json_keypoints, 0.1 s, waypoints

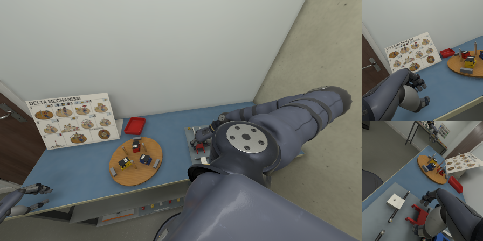R 219 -447 50, 0 1 -100, 73 68 1, 56, tips 15 11 124, 24 82 126, 6 82 125, -10 40 66, -21 39 60. L 613 143 101, -1 -47 -88, -68 65 -34, 20, tips 15 -30 124, 21 -64 126, 4 -64 125, -12 -65 122, -27 -67 110. Base. Head -55 46. Camera 96 -67 662, 40 -57 -72, -82 -57 0
{"right": {"points": [218.5, -447.9, 169.8, 190.8, -473.0, 49.5, 246.8, -421.1, 50.0], "thumb": [14.8, 10.9, 124.4], "index": [23.8, 82.1, 125.6], "middle": [6.1, 82.4, 125.3], "ring": [-9.9, 40.3, 65.9], "little": [-21.1, 38.8, 59.9]}, "left": {"points": [613.4, 199.5, 206.8, 599.2, 156.3, 94.0, 626.2, 130.3, 107.6], "thumb": [15.1, -29.6, 124.4], "index": [21.0, -64.4, 125.6], "middle": [4.1, -64.4, 125.0], "ring": [-12.5, -64.7, 121.7], "little": [-27.5, -66.8, 109.6]}, "base": [0.0, 0.0, 0.000], "head": [-0.968, 0.798]}

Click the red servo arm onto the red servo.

{"right": {"points": [218.4, -448.0, 162.3, 190.5, -473.2, 42.1, 246.7, -421.0, 42.5], "thumb": [14.9, 11.0, 124.4], "index": [23.8, 82.3, 125.6], "middle": [5.9, 82.4, 125.3], "ring": [-10.0, 40.5, 65.1], "little": [-20.8, 38.6, 60.0]}, "left": {"points": [612.8, 200.0, 207.8, 599.3, 156.2, 95.2, 625.6, 131.1, 108.5], "thumb": [15.1, -29.7, 124.4], "index": [20.9, -64.1, 125.6], "middle": [4.1, -63.1, 125.0], "ring": [-12.5, -66.3, 121.7], "little": [-27.4, -67.5, 109.5]}, "base": [0.0, 0.0, -0.001], "head": [-0.960, 0.799]}
